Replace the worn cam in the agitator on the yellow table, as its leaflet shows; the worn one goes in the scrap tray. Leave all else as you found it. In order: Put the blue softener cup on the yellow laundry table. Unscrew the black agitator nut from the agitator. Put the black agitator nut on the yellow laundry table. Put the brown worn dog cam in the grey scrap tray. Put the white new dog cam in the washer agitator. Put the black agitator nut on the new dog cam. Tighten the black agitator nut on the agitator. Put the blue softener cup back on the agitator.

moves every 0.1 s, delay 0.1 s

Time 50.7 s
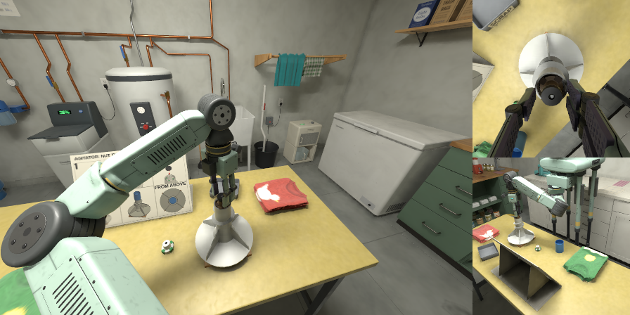C531 R489586336501600500576500435044e422566292

R500500500500528500500
R500500500500528500500
R501500499500528500500
R501500500500528500500
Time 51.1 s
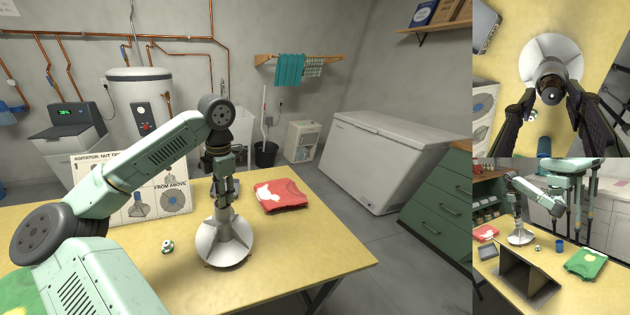C531 R489586336501600500548500412044e422568293

R500500500500528500500
R500500500500528500500
R500500500500528500500
R500500500500529500500
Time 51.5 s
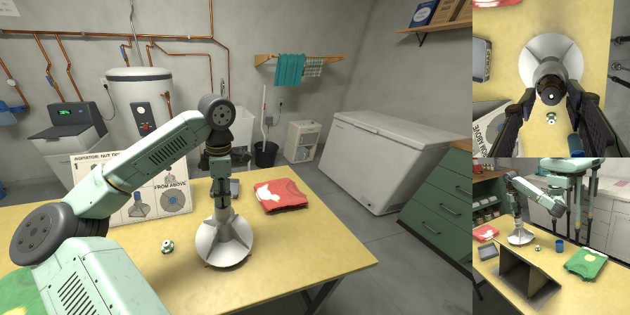C531 R489586336501600500511500401044e422568293

R500500500500528500500
R500500500500528500500
R500500500500528501500
R500500500500528501500
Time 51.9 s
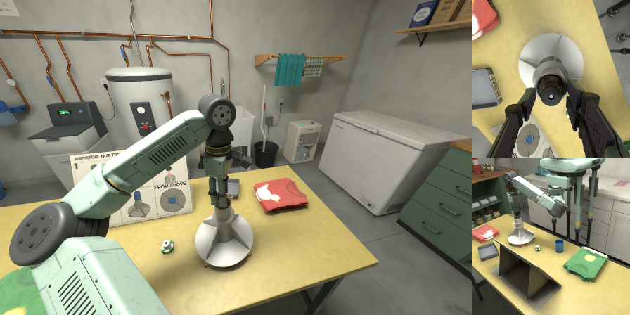C531 R489586336500600499471500404044e422568293

R500500500500528500500
R500500500500528500500
R500500500500528500500
R500500500500528500500
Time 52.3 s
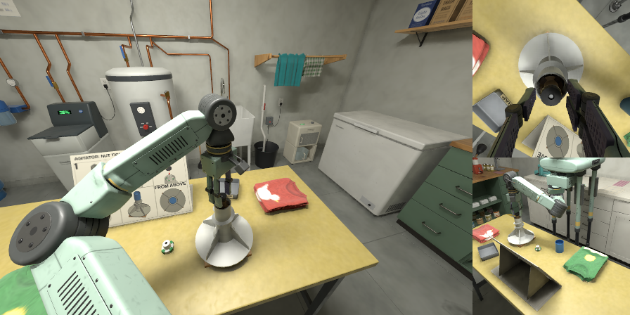C531 R489586336500600500436499423044e422567293

R500500500499528500500
R499500500499528500500
R500500500500524500500
R500500500500514500500
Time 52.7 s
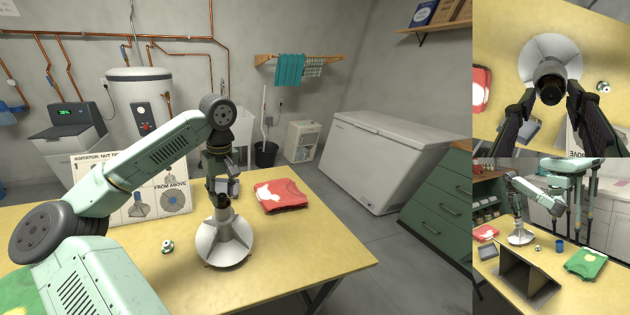C531 R488586336499600499411499454044e422567293

hold
hold
hold
hold
hold
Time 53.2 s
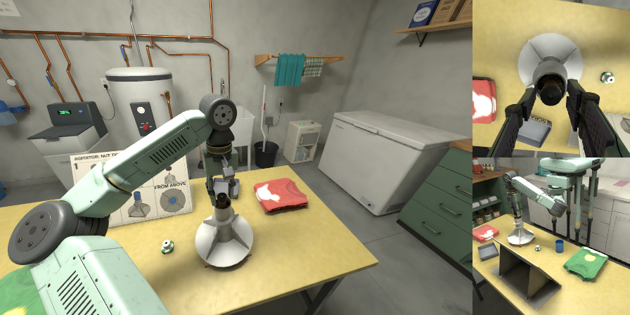C531 R488586336499600499406499465044e422567293

hold
R500500500500500500460
R500500500500500500460
R500500500500500500460
R500500500500500500464
hold
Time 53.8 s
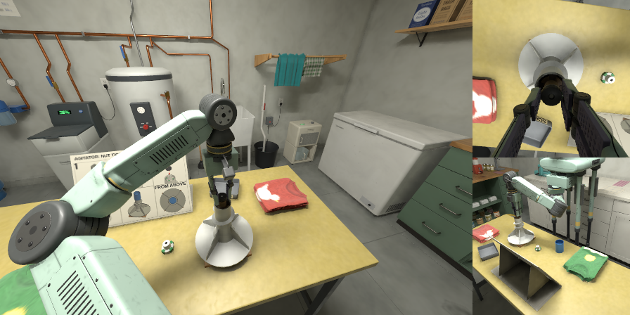C531 R488586336499600499406499465029e422567293

R500500500
hold
hold
hold
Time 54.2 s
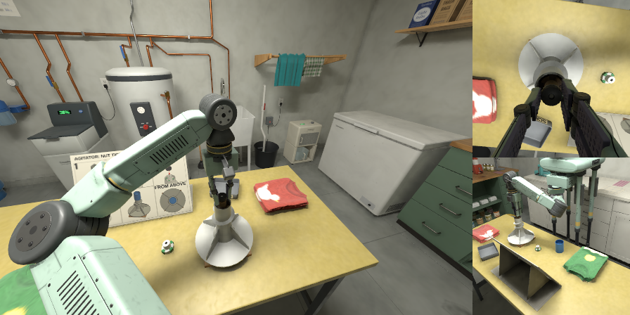C531 R489586336499600499406499465028e422567293

hold
hold
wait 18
R500500500500494500500
R500500500500479500500
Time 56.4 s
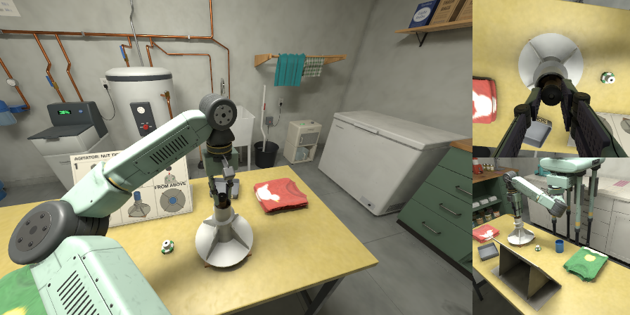C531 R489586336499600499406499465028e422567293

R500500500500466500500
R500500500500461500500
R500500500500461500500
R500500500500460500500
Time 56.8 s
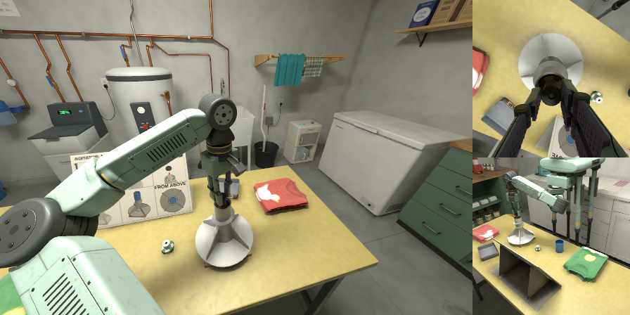C531 R489586336500600499432499427028e422562290

R500500500501460500500
R500500500501460500500
R500500500500460500500
R500500500500461500500
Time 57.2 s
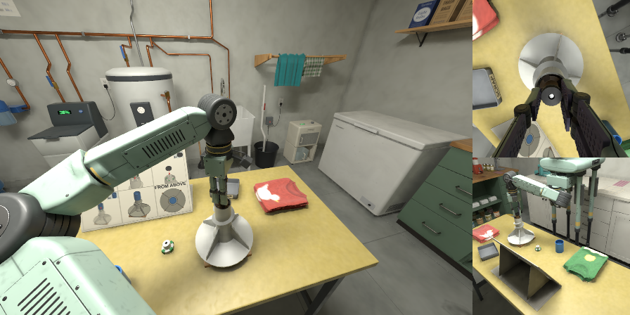C531 R489586336500600499482499402028e421554285

R500500500501460500500
R500500500501460500500
R500500500500459500500
R500500500500460500500
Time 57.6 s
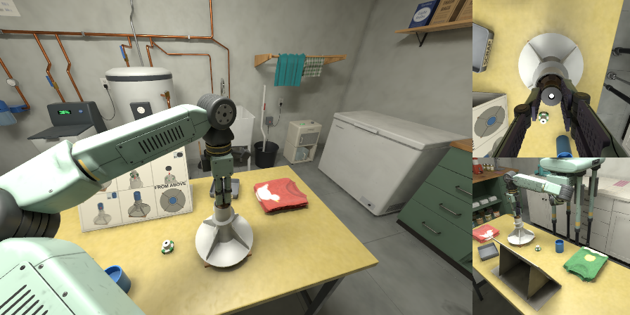C531 R489586336501600499537499407028e422546280

R500500500501460500500
R500500500500460500500
R500500500500459501500
R500500500500460501500
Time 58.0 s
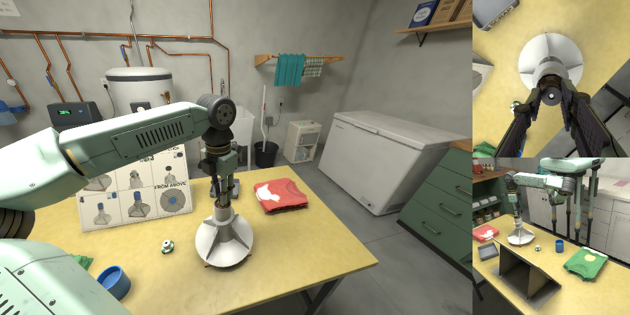C531 R489586336501600500581499442028e425538274

R500500500500500500500
hold
hold
hold
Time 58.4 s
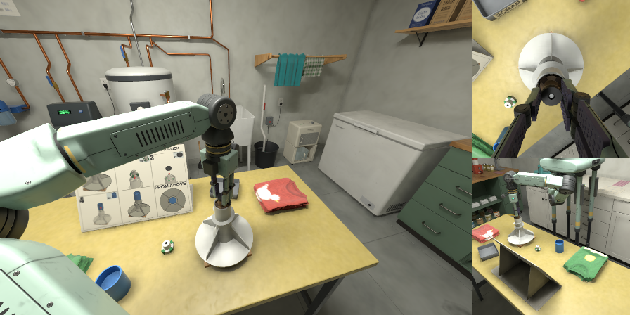C531 R489586336501600500585499448028e426536272

hold
R500500500500500500516
hold
hold
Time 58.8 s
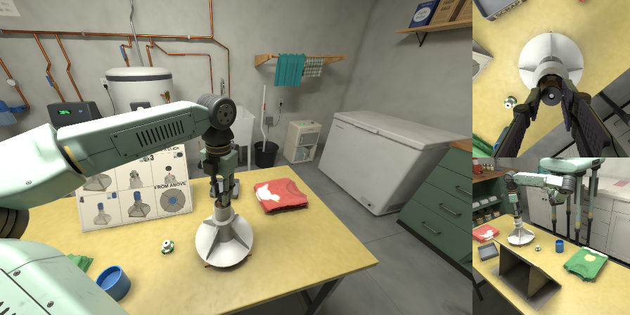C531 R489586336501600500585499448033e426536273

hold
hold
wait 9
Re499503502
Re494516510
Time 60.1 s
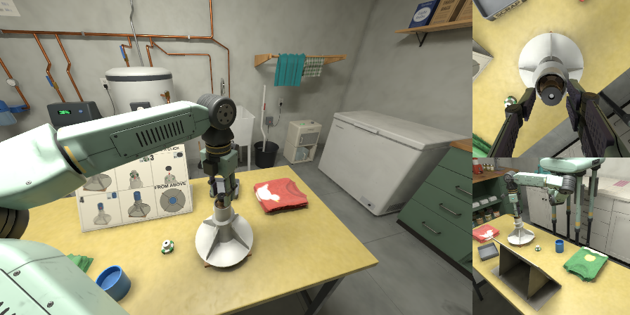C531 R489586336501600500585499448044e426536273

Re489530519
Re489538525
Re492539526
Re496539526
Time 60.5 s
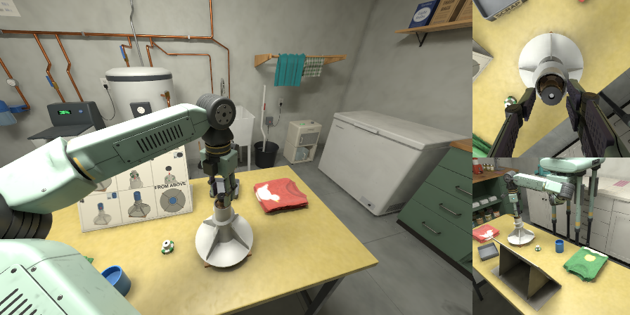C531 R489586336501600500585499448044e422546279

Re499538526
Re502537525
Re504530521
hold
